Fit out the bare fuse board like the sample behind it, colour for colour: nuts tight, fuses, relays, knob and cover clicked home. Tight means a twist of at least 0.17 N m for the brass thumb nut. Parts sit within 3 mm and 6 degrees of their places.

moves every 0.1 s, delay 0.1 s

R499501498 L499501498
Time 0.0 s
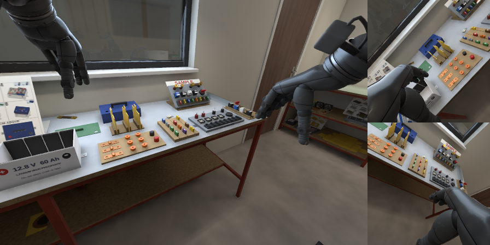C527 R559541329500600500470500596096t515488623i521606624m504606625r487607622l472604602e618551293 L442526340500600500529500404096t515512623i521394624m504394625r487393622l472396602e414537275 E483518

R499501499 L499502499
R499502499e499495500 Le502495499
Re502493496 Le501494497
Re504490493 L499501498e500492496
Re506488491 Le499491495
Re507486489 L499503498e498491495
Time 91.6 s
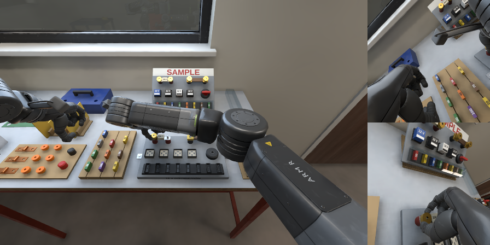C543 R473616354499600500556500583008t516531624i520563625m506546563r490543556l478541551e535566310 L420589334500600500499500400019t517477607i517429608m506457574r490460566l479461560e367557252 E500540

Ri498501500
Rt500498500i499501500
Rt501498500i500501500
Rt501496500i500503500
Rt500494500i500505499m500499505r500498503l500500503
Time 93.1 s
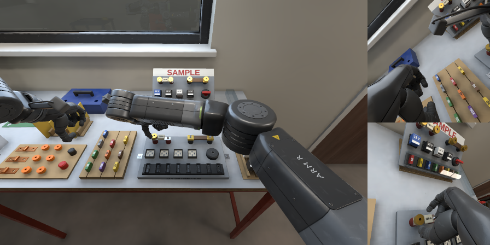C543 R479609353499600500553500585019t515523625i515571625m506543574r490541565l479539559e544560312 L420590334500600500499500400019t517477607i517429608m506457574r490460566l479461560e368557252 E500540

R562494485500493500500e568485506
R561497483500493500500e564491501
R558498483499493500500e563497496
R559498484499494499500e561498491
R561498485499493499500e564498485
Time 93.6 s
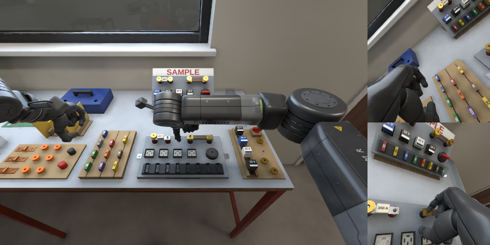C543 R507607346499600501544500590019t515523625i515571625m506543574r490540566l479540559e575555312 L420589334500600500499500400019t517477607i517429608m506457574r490460566l479461560e367556252 E500540

R561498487500493500500e562497480
R559499488499493500500
R560499488500494500500
R560499487500494499500
R561501486500493499500
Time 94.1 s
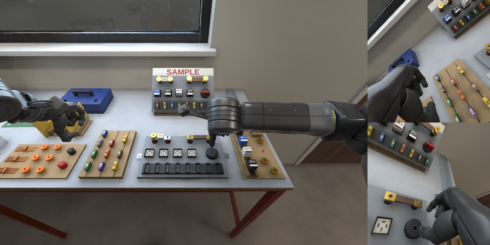C543 R535607340499600501533500594019t515523625i515571625m506543574r490540566l479540559e605555299 L419589334500600500499500400019t517477607i517429608m506457574r490460566l479461560e367556252 E500540

R561502486499493500500
R560501486500493500500
R559500485500494500500
R557499485500494500500
R556500487500494500500
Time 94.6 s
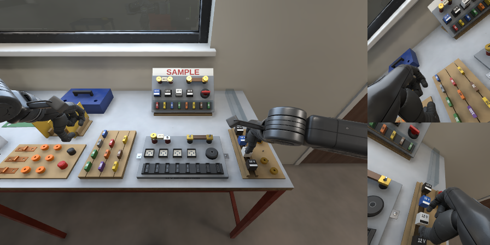C543 R563607334499600500523500597019t515523625i515571625m506543574r490540566l479540559e629557273 L419589334500600500499500400019t517477607i517429608m506457574r490460566l479461560e367557252 E500540

R544506490500495500500
R529515493500496500500
R514523497
R505525500
R501522501
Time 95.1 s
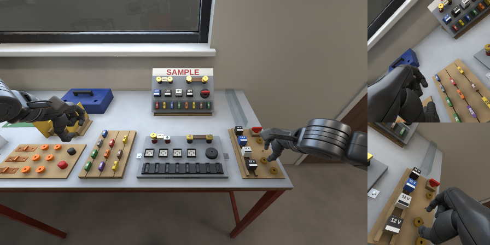C543 R577615331499600500517500599019t515523625i515571625m506543574r490540566l479540559e636559258 L419589334500600501499501400019t517477607i517429608m506457574r490460566l479461560e367557252 E500540

R500516501e499500503
R501509501e499499502
hold
hold
hold
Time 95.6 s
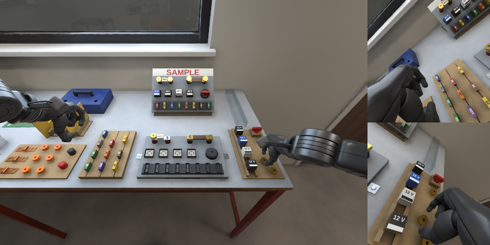C543 R577620331499600500517500599019t515523625i515571625m506543574r490540566l479540559e636560259 L419589334500600501499501400019t517477607i517429608m506457574r490460566l479461560e367557252 E500540

hold
hold
R499499500
R499500501
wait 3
R501504499
R501508498
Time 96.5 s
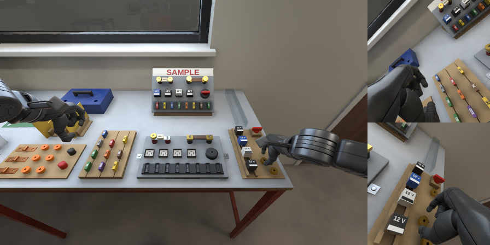C543 R576620331499600501517500599019t515523625i515571625m506543574r490540566l479540559e635560259 L419589334500600501499501400019t517477607i517429608m506457574r490460566l479461560e367557252 E500540

R502511498
R501509500
R501506500
R500502501
hold
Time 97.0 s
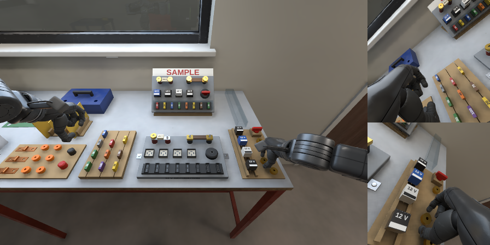C543 R577624331499600500517500599019t515523625i515571625m506543574r490540566l479540559e635561259 L419589334500600501499501400019t517477607i517429608m506457574r490460566l479461560e367557252 E500540

hold
hold
Rt500506500i500494500
Ri501489500
Ri500495500
Rt499505500i500494500
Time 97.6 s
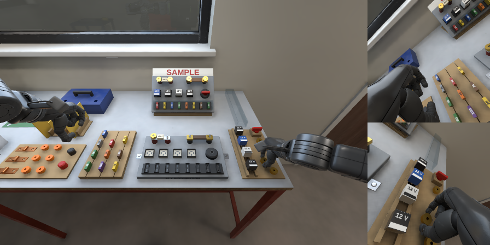C543 R577624331499600500517500599011t515528625i515564626m506544574r490540566l479540559e635561259 L419589334500600501499501400019t517477607i517429608m506457574r490460566l479461560e367557252 E500540

Rt500504499i500496499
Rt500508498i501491498m500500498r500501498l500500498
Ri501491497m500500497r500500497
Rt501510497i502490497m500500497r500500497l501500497
Rm500500497r500500497
Ri501491498m500500497r500500497l501501498
